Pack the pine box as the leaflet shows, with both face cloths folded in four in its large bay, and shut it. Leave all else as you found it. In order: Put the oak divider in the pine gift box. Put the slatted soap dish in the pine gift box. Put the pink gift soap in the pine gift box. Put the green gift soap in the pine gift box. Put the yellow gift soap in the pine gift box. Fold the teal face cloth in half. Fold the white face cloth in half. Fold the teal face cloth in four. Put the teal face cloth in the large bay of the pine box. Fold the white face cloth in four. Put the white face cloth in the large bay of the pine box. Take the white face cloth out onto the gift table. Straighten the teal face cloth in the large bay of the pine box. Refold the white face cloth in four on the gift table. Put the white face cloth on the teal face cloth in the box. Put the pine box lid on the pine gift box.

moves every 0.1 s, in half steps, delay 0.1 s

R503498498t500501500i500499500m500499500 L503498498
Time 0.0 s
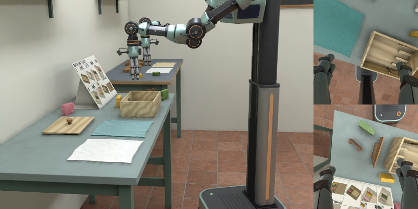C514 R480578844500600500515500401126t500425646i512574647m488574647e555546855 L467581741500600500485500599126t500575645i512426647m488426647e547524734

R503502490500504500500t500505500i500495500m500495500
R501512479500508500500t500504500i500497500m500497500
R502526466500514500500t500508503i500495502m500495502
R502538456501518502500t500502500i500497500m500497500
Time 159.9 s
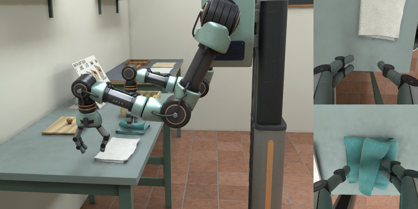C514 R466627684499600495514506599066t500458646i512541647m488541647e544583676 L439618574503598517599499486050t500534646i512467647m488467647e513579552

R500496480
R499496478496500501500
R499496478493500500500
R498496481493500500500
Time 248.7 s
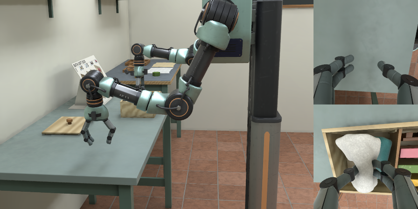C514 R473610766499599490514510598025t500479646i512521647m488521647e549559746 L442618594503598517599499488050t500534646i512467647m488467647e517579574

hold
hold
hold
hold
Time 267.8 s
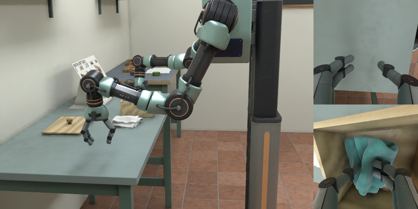C514 R472625761495595470513531594026t500478646i512521646m488521647e545561742 L442618594503598517599499488050t500534646i512467647m488467647e517579574

hold
hold
R503494498502502499500
R503490498503502498500t500501500m500499500
R502486499506500498500i500499500
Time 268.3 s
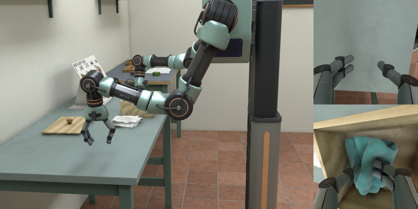C514 R472624761496595470514530594026t500478646i512521646m488521647e545562742 L442618594503598517599499488050t500534646i512467647m488467647e517579574

R501482502509500498500t500504500i500496500m500496500
R502486506510500500500t500504499i500498500m500497499
R502492509512500499500t500511496i500492498m500491497
R504496512510500497500t500518492i500486495m500486495
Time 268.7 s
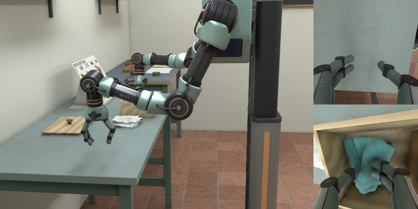C514 R472622762497597477514524596020t500482645i512519646m488518646e546562743 L442618594503598517599499488050t500534646i512467647m488467647e517579574

R504498512509500498500t500519491i500485494m500485494
R505500514507500500500t500514494i500488496m500488496
R503502513509500498500t500512495m500489496
R503504510509500498500
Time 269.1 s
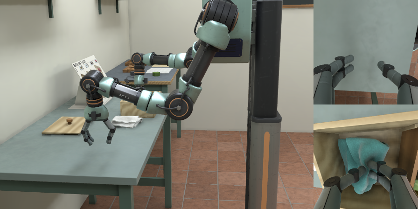C514 R472623765498599483514517597002t500492641i512511644m488511644e546562743 L442618594503598517599499488050t500534646i512467647m488467647e517579574

R503508508510500500500t500512495i500490497m500488496
R504510505508500501500t500513494i500489496
R503512500504500499500
R503512500t500514493i500488495m500487494
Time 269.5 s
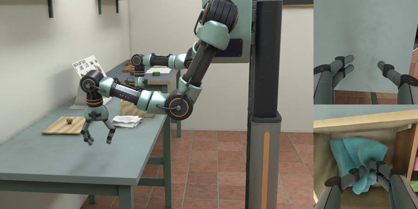C514 R472625768498599489514511598001t500492642i512510645m488510645e546562742 L442618594503598517599499488050t500534646i512467647m488467647e517579574

R503512500
R503510500
R503506498
hold
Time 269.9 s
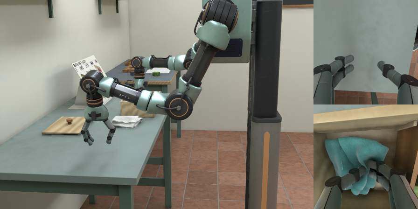C514 R473628768499599489514511598001t500492642i512510645m488510645e545563741 L442618594503598517599499488050t500534646i512467647m488467647e517579574

hold
R502498499
hold
R502498499503500500500
R502500503
R503504508504500499500
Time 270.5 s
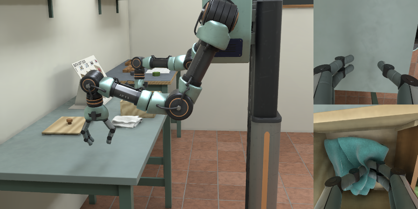C514 R473628768499599490514510598001t500492642i512510645m488510645e545563740 L442618594503598517599499488050t500534646i512467647m488467647e517579574

R504504512
R504502515501500502500t500513494i500489496m500488495
Rt500511495i500491496m500489496
R502498499t500510495m500490496
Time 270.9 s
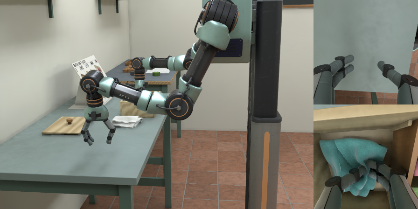C514 R473629770499600492514508599001t500492642i512510645m488510645e545563741 L442618594503598517599499488050t500534646i512467647m488467647e517579574

R502498496t500507498i500495498m500493498
R501498494497500500500t500497501i500502500m500501500
R500498493t500491503i500506502m500506501
R498496491t500490503i500507502m500507501
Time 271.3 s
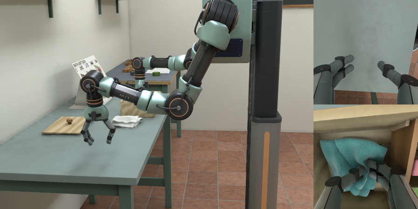C514 R473629770499600491514509599003t500491643i512511645m488511646e545563741 L442618594503598517599499488050t500534646i512467647m488467647e517579574

R500496490t500488502i500510502m500509501
R501498492t500491501m500508501
R501498492t500489500i500511500m500510500
R501498492i500509500m500509500
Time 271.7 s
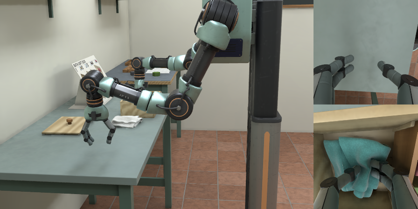C514 R473628769499600491514509599022t500479646i512518647m488518647e545563740 L442618594503598517599499488050t500534646i512467647m488467647e517579574

R501498492t500492500i500511500m500510500
R501498492503500500500t500497500i500511500m500511500
R500500493i500509500
R500500493t500499500i500509500m500509500
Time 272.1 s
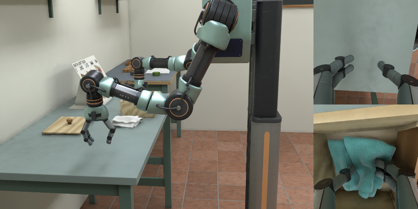C514 R472628767499600491514509599041t500470646i512528646m488528646e546564740 L442618594503598517599499488050t500534646i512467647m488467647e517579574

R502498493i500507500
R504498492t500496500i500508500m500507500
R502498493i500506500
R501498492t500495500i500506500m500506500
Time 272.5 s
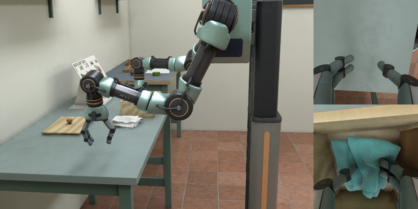C514 R472628766499600492514508599049t500469646i512536646m488536646e546564739 L442618594503598517599499488050t500534646i512467647m488467647e517579574

R501498492502500499500
R500498493t500495500i500505500m500505500
R500500493t500496500
R501500494t500494500i500505500m500505500
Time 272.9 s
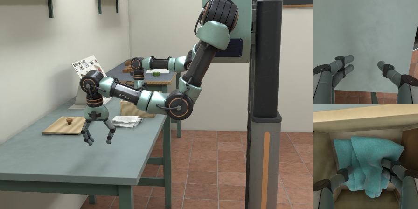C514 R472628765499600493514507599059t500465646i512541646m488541646e546565739 L442618594503598517599499488050t500534646i512467647m488467647e517579574

R502498493t500496500
R501498492i500502501m500502501
hold
Ri500499501m500499501
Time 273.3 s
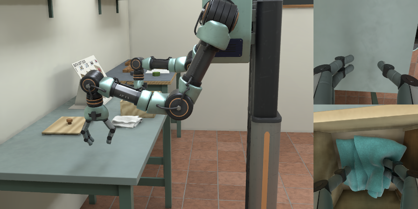C514 R472628763499600493514507599068t500459646i512545646m488545646e546566738 L442618594503598517599499488050t500534646i512467647m488467647e517579574

Ri500497501m500497501
Ri500496501m500496501
Ri500496500m500496500
Ri500496500m500496500
Ri500496500m500496500
Ri500496500
R503496498t500501500i500499500m500499500
R503488498501500502500t500505499i500497499m500497499
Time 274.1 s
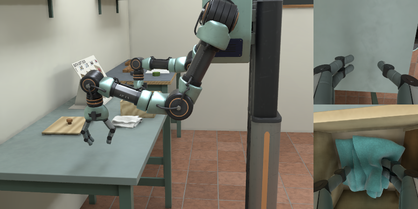C514 R472628763499600493514507599064t500459646i512541647m488541647e546566738 L442618594503598517599499488050t500534646i512467647m488467647e517579574

R506480501503500500500t500510499i500494499m500493499
R506480505504500499500t500516497i500488498m500488498
R505486506504498499500t500500501i500497500m500497500
R504492505
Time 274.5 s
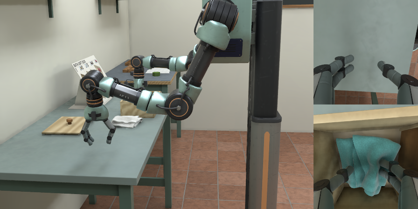C514 R472626764499600495514505599049t500468644i512535646m488534646e548565739 L442618594503598517599499488050t500534646i512467647m488467647e517579574

R502496503503500500500t500495502i500501501m500501501
R504498502
R504496502503500500500i500500501m500500501
Rt500507498i500495499m500495499
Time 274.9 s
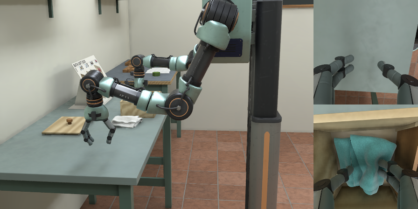C514 R473625765499600497514503599051t500466646i512534646m488533647e548565740 L442618594503598517599499488050t500534646i512467647m488467647e517579574

R504496502t500505500i500495500m500495500
R504496502503500500500t500504500i500495500m500495500
R505496504504500499500t500503500i500498500m500497500
R504498502t500501500m500499500
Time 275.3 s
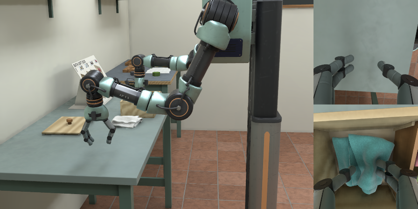C514 R473625766499600498514502599042t500471645i512529646m488529647e549565740 L442618594503598517599499488050t500534646i512467647m488467647e517579574

R504502502504500499500t500504500i500495500m500495500
R506510501507500500500
R506516501507500500500
R504520499504500499500t500505499i500497499m500496499
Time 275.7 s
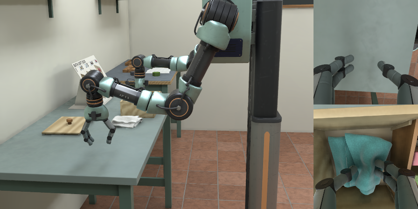C514 R474626767500600502514498599034t500474645i512526646m488525647e549565739 L442618594503598517599499488050t500534646i512467647m488467647e517579574

R503518498504500499500t500509497i500494498m500494498
Rt500508498i500495499m500495499
Rt500504499i500497500
Rt500500501m500499501
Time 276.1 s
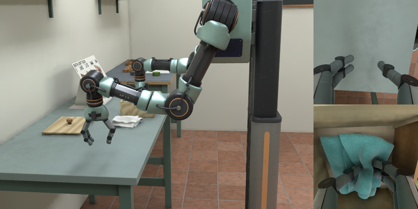C514 R474629767501600505514495599022t500481643i512521645m488520645e549567738 L442618594503598517599499488050t500534646i512467647m488467647e517579574

R502500499
Rt500499501i500500501
Rt500499501
hold
R502500496
R501500494
R501500492t500497500i500502500m500502500
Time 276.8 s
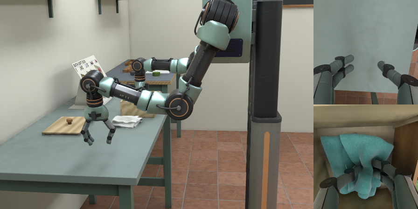C514 R474629767501600505514495599022t500481645i512521646m488520646e549567737 L442618594503598517599499488050t500534646i512467647m488467647e517579574

R500500490500502500500t500494500i500504500m500505500
Rt500491501i500506500m500507500
R500500493t500492501
R500500493t500490501i500507500m500508500
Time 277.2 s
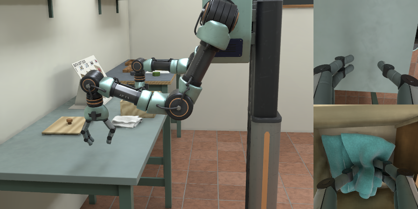C514 R474630766501600506514494599032t500476645i512525646m488524646e549567737 L442618594503598517599499488050t500534646i512467647m488467647e517579574

R500500493t500490501i500508501m500509501
R500500493t500489500i500509500m500510500
R500500493t500488500i500509500m500510500
Rt500489500i500508500m500509500
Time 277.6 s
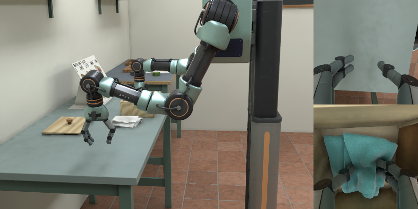C514 R474630765501600506514494599047t500468645i512532646m488532646e549568736 L442618594503598517599499488050t500534646i512467647m488467647e517579574

R501500494t500489500i500509500m500509500
R501500492t500490500
R501498492498500501500t500489500i500508500m500507500
R501498494t500491501m500504501
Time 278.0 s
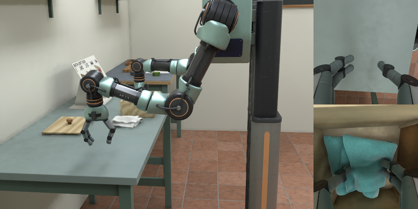C514 R474630764501600505514495599062t500460645i512538646m488541646e549568736 L442618594503598517599499488050t500534646i512467647m488467647e517579574

R501498494t500491501i500508501m500502501
R501500494497500500500i500505500
R501500494t500506500i500495500m500495500
Rt500516498i500486499m500488499
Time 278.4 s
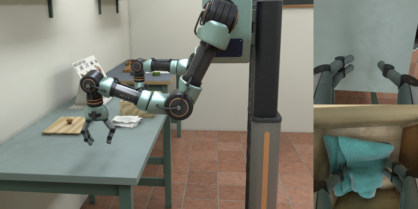C514 R473630763501600504514496599073t500454645i512545646m488544647e549568736 L442617594503598517599499488050t500534646i512467647m488467647e517579574

Rt500524496i500480498m500483498
Rt500522496i500482498m500484498
Rt500513498
Rt500505501i500493500m500493500
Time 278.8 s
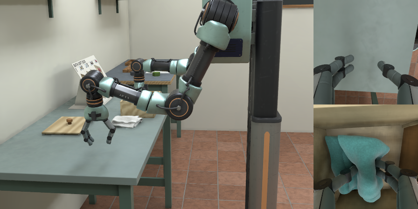C514 R473630763501600503514496599032t500477642i512526645m488527645e549568736 L442618594503598517599499488050t500534646i512467647m488467647e517579574

Rt500500502
Rt500498502i500498501m500499501
Rt500499501m500499501
R502496499t500499501
R502492499498500501500t500495501i500504501m500504500
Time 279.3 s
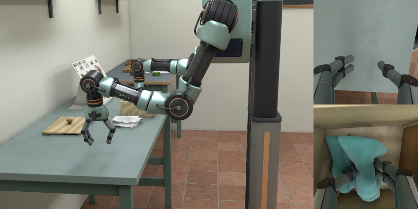C514 R473630763501600504514496599029t500478644i512523646m488524646e549568736 L442618594503598517599499488050t500534646i512467647m488467647e517579574

R503486500496500501500t500493501i500505501
R504480502496498501500t500487501i500512501m500511500
R504476502t500494500i500506500m500504500
R503474500497500500500t500493500i500508500m500507500
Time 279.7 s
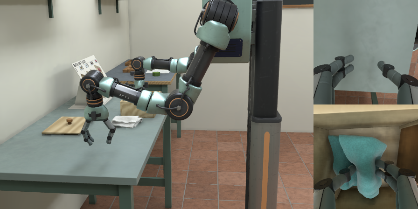C514 R474627763500600501514499599045t500468646i512530647m488531646e549567738 L442618594503598517599499488050t500534646i512467647m488467647e517579574

R501472502i500504500
R498470501m500503500
R500472500
R503474500
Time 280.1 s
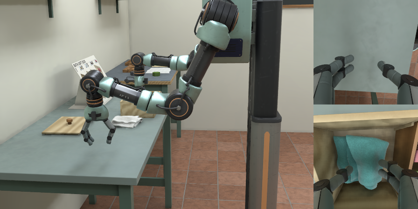C514 R473621764500600500514500599054t500464645i512535647m488535646e549565740 L442618594503598517599499488050t500534646i512467647m488467647e517579574

R506474501
R504480499
R502486499
hold
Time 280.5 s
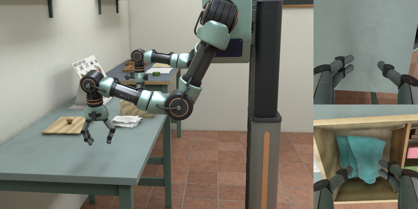C514 R474617764500600500514500599054t500464645i512535647m488535646e550564742 L442617594503598517599499488050t500534646i512467647m488467647e517579574

hold
hold
R501498494t500501500i500499500
R500500490t500505499i500495499m500496500
R499502486501500502500t500503500i500496500m500497500
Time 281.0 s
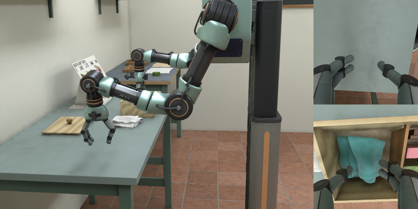C514 R473617764500600500514500599054t500464645i512535647m488535646e550564742 L442618594503598517599499488050t500534646i512467647m488467647e517579574

R499504483t500508500i500491500m500492500
R499508486t500502500i500498500m500498500
R497510490t500508499i500494499m500494499
R500512493t500504500i500495500m500495500
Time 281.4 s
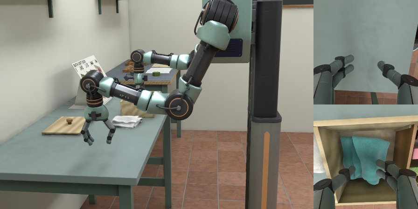C514 R473618761500600501514500599041t500470645i512528647m488529646e550565740 L442618594503598517599499488050t500534646i512467647m488467647e517579574

R501514494
R504514495502500499500t500503501i500496501m500496501
R504512495503500500500t500504500i500497500m500496500
R502512496503500500500t500504499i500496499
